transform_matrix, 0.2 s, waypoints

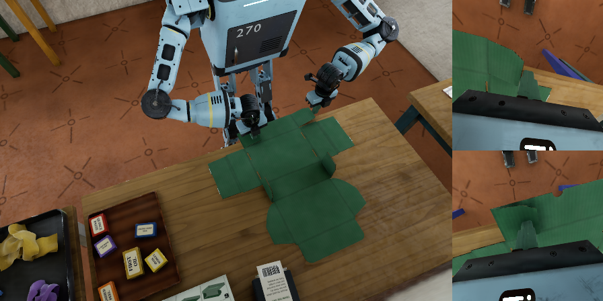R 336 -116 23, 0 15 -99, -3 99 15, 0. L 324 172 38, 0 0 -100, -4 100 0, 0. Base. Camera 870 -406 999, -46 14 -88, 35 94 -3
right matrix: -0.999 -0.034 0.001 0.336 -0.033 0.988 0.151 -0.116 -0.006 0.151 -0.988 0.023; gripper: 0.000
left matrix: -0.999 -0.044 -0.001 0.324 -0.044 0.999 0.004 0.172 0.001 0.004 -1.000 0.038; gripper: 0.000
base: 0.000 0.000 0.000

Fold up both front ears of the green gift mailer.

right matrix: -0.999 -0.033 -0.002 0.336 -0.033 0.988 0.153 -0.115 -0.003 0.153 -0.988 0.015
left matrix: -0.999 -0.040 -0.006 0.327 -0.040 0.999 0.003 0.155 0.006 0.004 -1.000 0.052
